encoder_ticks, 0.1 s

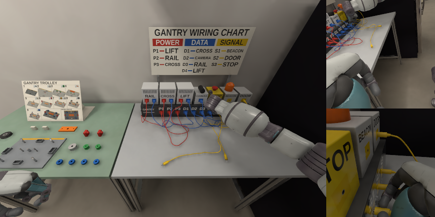R joints 80 44 -64 85 21 -94 141, 874 -423 45, 52 -5 -86, -11 -99 -1, 0, tips 22 43 132, 27 70 136, 9 56 78. L joints 105 115 -96 134 122 -61 -49, 300 409 145, -22 -14 -97, -51 86 -1, 12, tips 24 -35 133, 26 -81 136, 9 -54 93. Torso joints 476. Base. Head 0 37. Camera 203 0 603, 80 0 -60, 0 -100 0
2960,2550,1320,3010,2282,974,3648,0,22,43,132,27,70,136,9,56,78,3243,3357,951,3573,3432,1357,1488,12,24,-35,133,26,-81,136,9,-54,93,476,0,0,2048,2048,2470

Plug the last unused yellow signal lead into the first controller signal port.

2965,2539,1320,2989,2279,983,3641,0,27,60,124,31,53,125,9,56,77,3243,3355,951,3572,3432,1358,1488,12,24,-35,133,26,-81,135,9,-54,93,477,0,0,2048,2046,2470
